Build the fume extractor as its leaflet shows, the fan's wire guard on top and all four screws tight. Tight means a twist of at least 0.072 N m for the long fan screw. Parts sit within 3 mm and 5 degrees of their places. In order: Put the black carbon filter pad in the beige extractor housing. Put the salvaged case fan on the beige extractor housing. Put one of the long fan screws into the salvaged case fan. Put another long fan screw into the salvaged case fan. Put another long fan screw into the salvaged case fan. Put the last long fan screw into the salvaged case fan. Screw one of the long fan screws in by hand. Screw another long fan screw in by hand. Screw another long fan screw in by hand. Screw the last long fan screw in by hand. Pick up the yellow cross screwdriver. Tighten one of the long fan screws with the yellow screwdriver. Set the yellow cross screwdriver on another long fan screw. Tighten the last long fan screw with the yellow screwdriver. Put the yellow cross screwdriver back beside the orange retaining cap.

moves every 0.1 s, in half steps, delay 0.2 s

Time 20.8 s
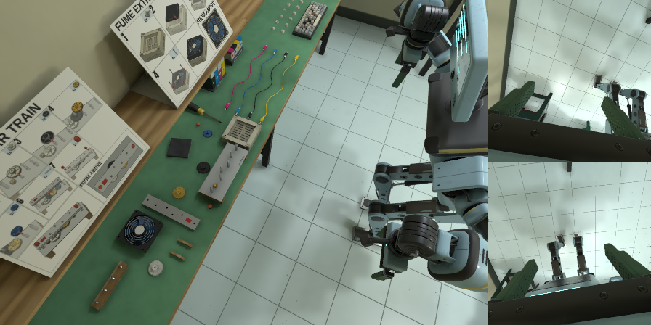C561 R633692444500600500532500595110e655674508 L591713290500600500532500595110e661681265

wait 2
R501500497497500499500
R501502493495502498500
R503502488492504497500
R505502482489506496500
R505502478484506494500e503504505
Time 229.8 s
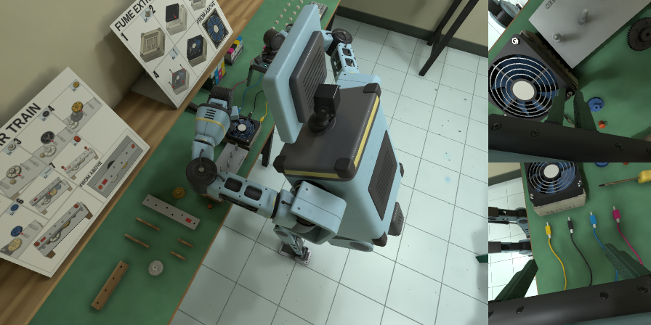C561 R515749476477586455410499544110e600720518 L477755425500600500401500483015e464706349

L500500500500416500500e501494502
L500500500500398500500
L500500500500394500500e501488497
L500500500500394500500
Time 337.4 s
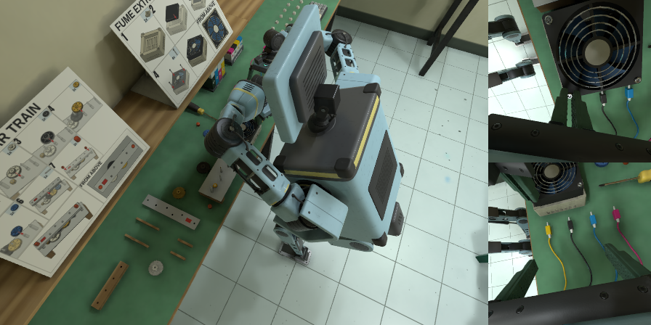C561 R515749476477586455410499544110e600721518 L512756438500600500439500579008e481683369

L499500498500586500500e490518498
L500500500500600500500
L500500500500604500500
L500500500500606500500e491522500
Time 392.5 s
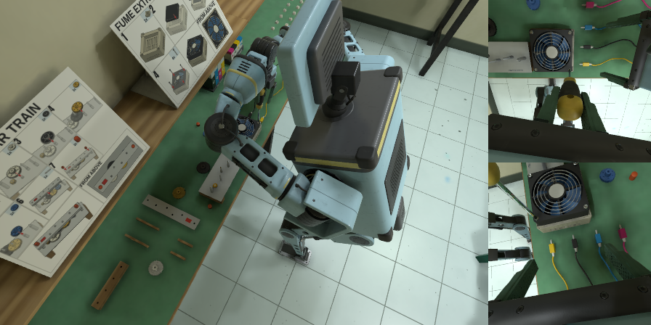C561 R509748465478586455410499543110e594706516 L512716438500600500563500578032e480675369

hold
hold
L500504500502514499500
L500504500502524499500
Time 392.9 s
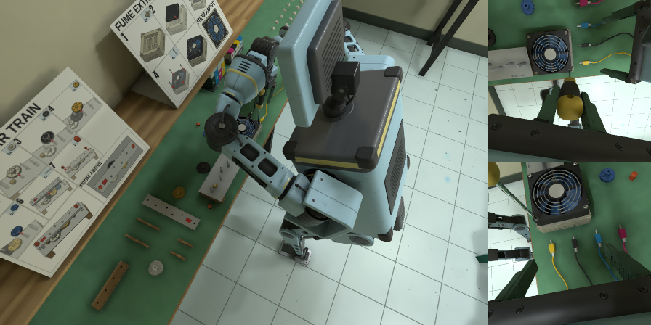C561 R509748465478586455410499543110e594706516 L512716438500600500570500571032e480676369

L498504501502520499500
hold
L501504502500504500500
L501504502
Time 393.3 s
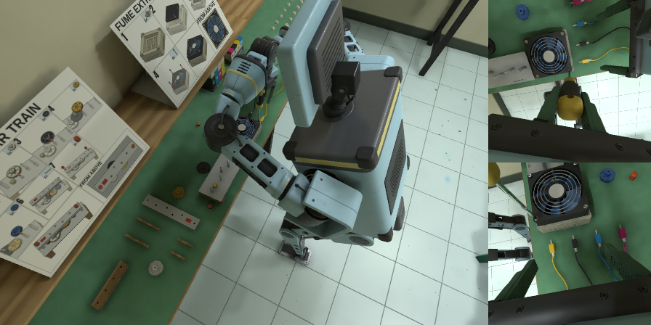C561 R509748465478586455410499543110e594706516 L512716438500600500577500564032e480676369

hold
L500504500502504499500
L500504500502514499500
L500504500500524500500
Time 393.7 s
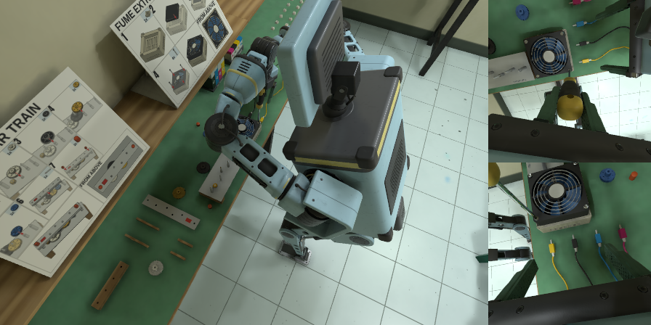C561 R509748465478586455410499543110e594706516 L512716438500600500577500564032e480676369

L499504503500520500500
hold
hold
L500504500
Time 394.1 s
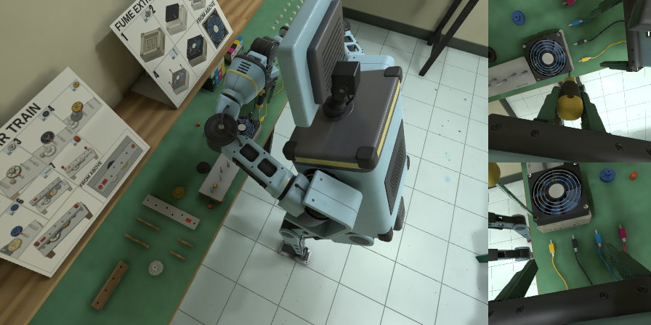C561 R509748465478586455410499543110e594706516 L512716438500600500583500555032e480677369

L500504500502506499500
L500504500502514499500
L501504502500524500500e499500498
L501504502500520500500
hold
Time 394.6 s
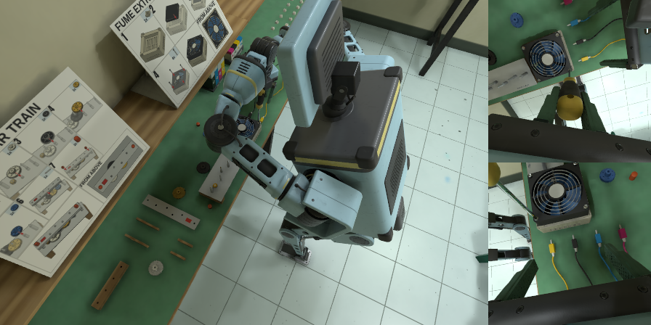C561 R509748465478586455410499543110e594706516 L512716438500600500586500551032e480677369

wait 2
L501500502
L501498502
L500492500
L500488500
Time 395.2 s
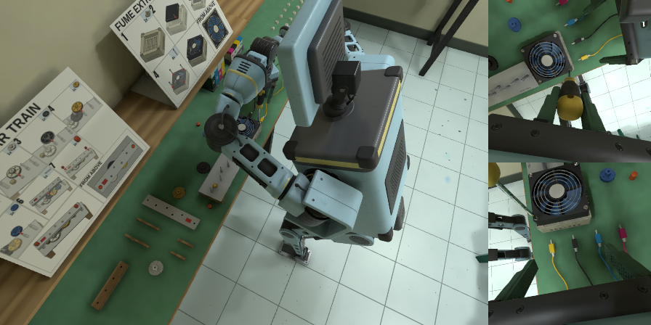C561 R509749465478586455410499543110e594705516 L512716438500600500589500546032e480676369

R500500500 L501488502
L501492502
hold
hold
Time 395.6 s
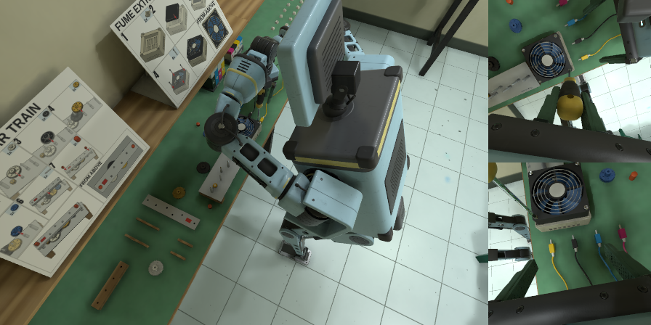C561 R509748465478586455410499543110e594705516 L512715438499600499589501545032e481676370

L503500501
L503504501
L503506501
L500504500
L498504501
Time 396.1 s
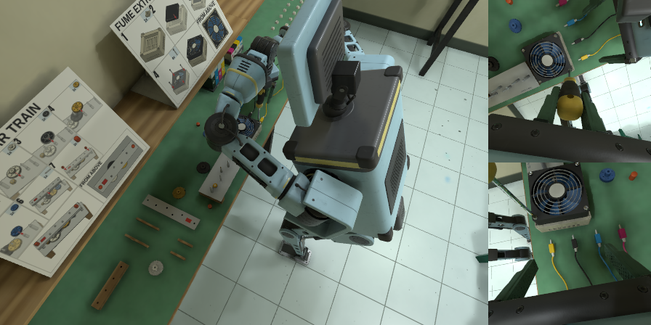C561 R509748465478586455410499543110e594705516 L512716438500600500589501545032e480676370

hold
hold
L501502502
hold
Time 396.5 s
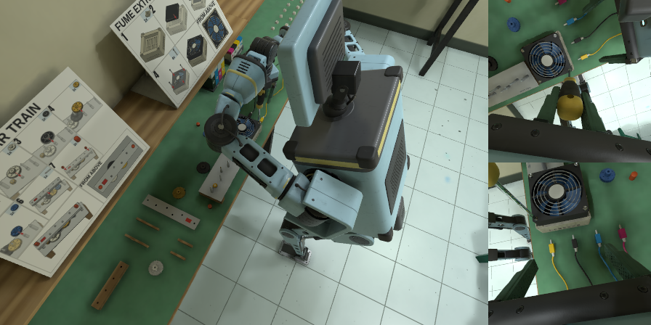C561 R509748465478586455410499543110e594705516 L512716438500600499589500545032e480677369

hold
L498502501503492501500
L498502501503484501500
L499502503503486501500
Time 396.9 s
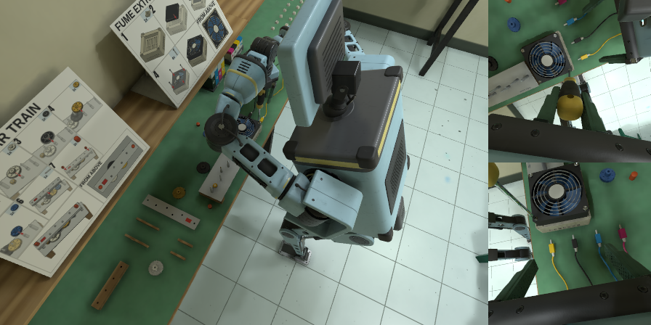C561 R509749465478586455410499543110e594705516 L512716438500600499589500546032e480677370

hold
hold
hold
L498500501
L498496501
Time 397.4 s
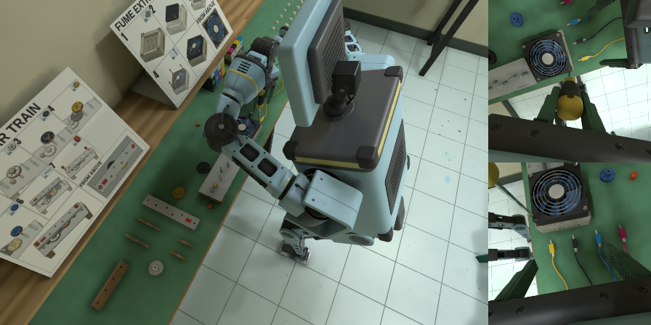C561 R509749465478586455410499543110e594705516 L512716438500600499585500553032e480677370

L498494501
L499492503
hold
L502498499
